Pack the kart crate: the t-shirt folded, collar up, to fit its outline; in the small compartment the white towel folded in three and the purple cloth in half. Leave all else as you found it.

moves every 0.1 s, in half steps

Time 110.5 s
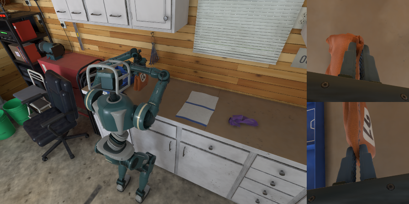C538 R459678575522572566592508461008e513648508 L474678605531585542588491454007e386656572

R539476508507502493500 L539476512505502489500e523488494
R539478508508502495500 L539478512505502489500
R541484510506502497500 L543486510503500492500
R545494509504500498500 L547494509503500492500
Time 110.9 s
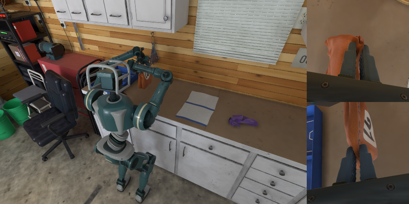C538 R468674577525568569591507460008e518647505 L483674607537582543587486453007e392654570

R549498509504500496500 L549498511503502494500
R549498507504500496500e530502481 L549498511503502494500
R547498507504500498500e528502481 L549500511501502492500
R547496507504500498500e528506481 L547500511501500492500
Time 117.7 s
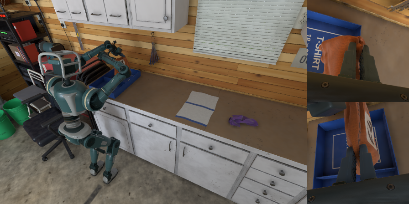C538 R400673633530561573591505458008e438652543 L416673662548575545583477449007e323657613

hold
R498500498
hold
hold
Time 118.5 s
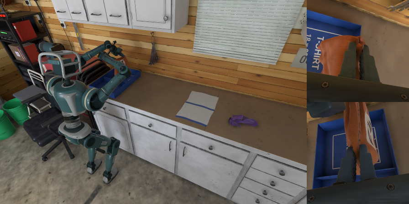C538 R400673633530561573591505459008e438653543 L416673662548575545583477449007e323657613

hold
hold
hold
hold
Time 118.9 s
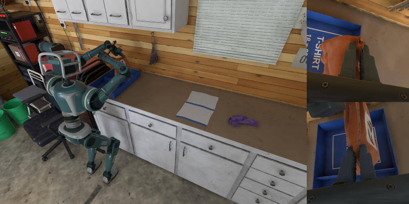C538 R400673633530561573591505459008e438653543 L416673662548575545583477449007e323657613

hold
hold
hold
R505508508504498500500 L507508507500500498500
R514516515506498497500 L514516517502500496500
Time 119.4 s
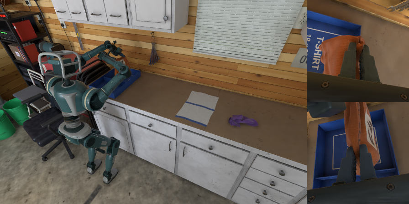C538 R401673634530560574591505459008e439653543 L416673663549575545583477449007e323657612

R518520518506498497500 L518520520501500494500
R516520520508498499500 L518520520501500494500
R516520518508496499500 L516518520501500494500
R516520518508496497500 L518518520503500494500
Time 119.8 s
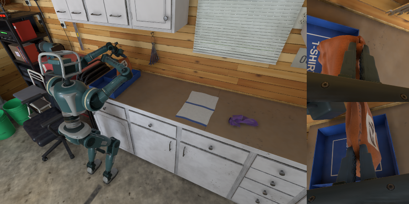C538 R405678638529557577592506461008e441657543 L420678667552573545582474448007e326661612

R518518518508498497500 L518518520503500494500
R516520518508498497500 L518518518501500494500
R516518518508496497500 L516520520501500494500
R516520518508496499500 L518520518503500494500
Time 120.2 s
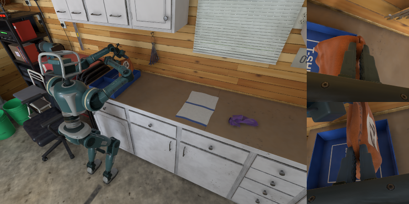C538 R408682642528552581593506463008e443661543 L424682671555570545580471448007e331664610

R516524514506498499500 L516522516504500496500
R511528509504500500500e506512497 L513526511
R509528507504500498500 L511530509504500498500
R509526505504500498500 L511530509504500496500
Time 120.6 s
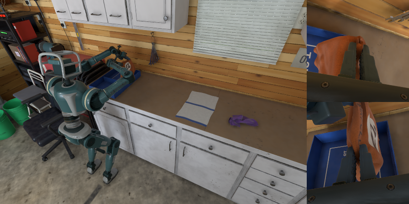C538 R411687644528549583593507464008e444665542 L427687673556568547580471447007e333667609

R509528507 L511530511504500496500
R509530507502500500500 L511528509
R509530507 L511528509504502498500
R509528505502500498500 L511528509
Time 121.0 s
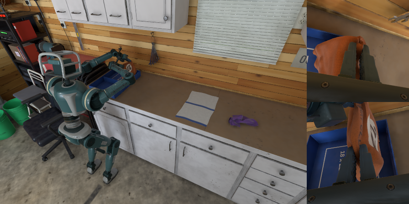C538 R413693646529548583593507464008e445669543 L429693675558566547578470446007e335671609

R502528504500500500500 L503528508
R494526503498500502500 L496526504498500500500
R490526503496500502500 L492524505496500500500
R490524503494500503500e495504509 L492524505496500502500
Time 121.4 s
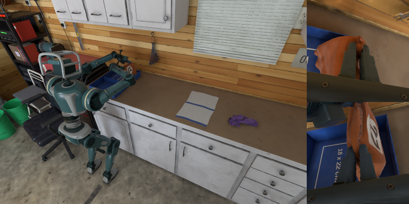C538 R413699647528549582593507464008e445672544 L429699676558567546578470446007e334674609

R492526503494500503500e495498507 L494526505496500502500
R488526503494500503500e495506509 L492524505496500502500
R482520506494498503500e491508513 L487520509496498502500
R475516511494498503500e486502518 L479514514496498502500
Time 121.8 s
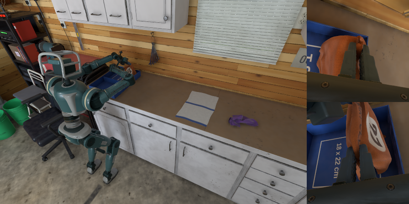C538 R411704648527553580593507464008e444672546 L427704677556569545579470447007e334676610

R471512513494500503500 L475512515496498504500
R471512513494500505500 L473512515496498504500
R471512511 L473512513494498505500
R473512513496500502500 L473512513
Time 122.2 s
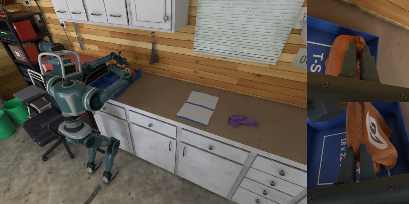C538 R406706651526556578593508464008e440673551 L421706680553573543581471449007e331677613

R471512513494500503500 L473510515496498502500
R471512513494500503500 L473512515494498505500
R471516511496500502500 L477516512
R473520513496500502500 L477520512496500504500
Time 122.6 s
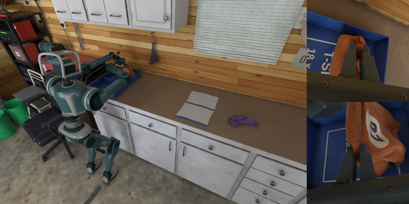C538 R400709654525560576593508463008e435674555 L416709683551575541582471451007e328678615

R473522513496500502500 L473522515496498504500
R473520513496500502500e478504518 L475522515496498502500
R473522513496500502500e476500519 L473522515498498502500
R473522513496498502500e480508516 L473522515496498504500
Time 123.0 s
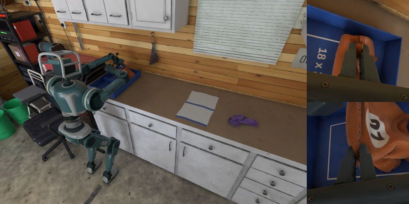C538 R395714657524563574592509463008e430675560 L410714686549578540583472452007e324680618

R475522511496498502500e480510516 L475522515
R475522513496500502500 L477522512498500504500
R475522513496500502500 L475522515498498504500
R475522511496498502500 L477522512498496504500
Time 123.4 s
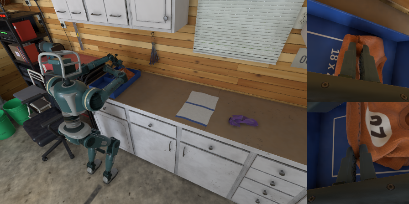C538 R389719660522565572592510463008e425678563 L405719689546580539585474454007e322682619

R477522510498498502500 L477524512501496506500
R477522512498498502500 L477524512501496506500
R477522512498498502500 L477524512500496504500
R477522510498498504500 L477524512500498504500
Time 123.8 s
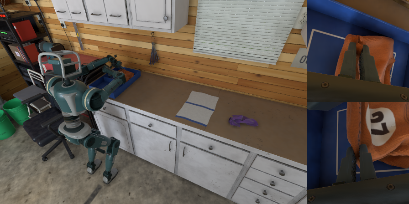C538 R384724663520567571593510464008e421681566 L400724691541582540587478456007e319684621

R475522511498498504500 L477524512501498506500
R479520510498498502500 L479520512501496506500
R486514505 L489512507
L496504502
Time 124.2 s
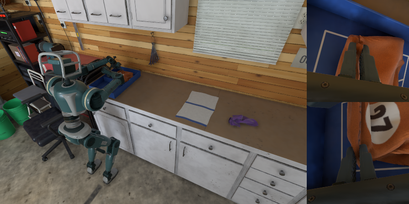C538 R380728665518568571593512465008e417684568 L395728694538583541589481458007e318685621

hold
Le502490498
hold
hold
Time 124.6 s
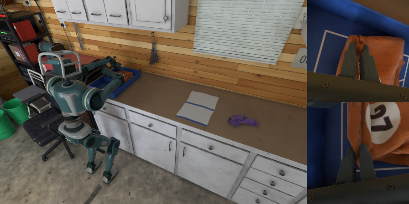C538 R380728665518568571593512465008e417684568 L395728694538583541589481458007e318685621

hold
hold
R508488495 L510488495500500498500
R517476488500502500500 L517478490500502496500
R521470486502502498500 L523472486500502496500
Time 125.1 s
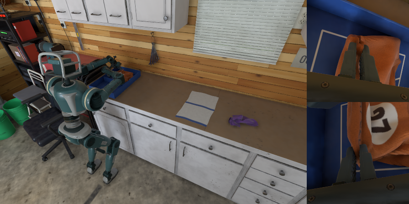C538 R382726664519568571593512464008e419682567 L397726692539583541588480457007e319684621

R521474486e521478488 L523472486500502496500
R521474486 L521474488500502496500
R521472486502502498500 L519474488500502496500
R523472486 L521474486500502496500
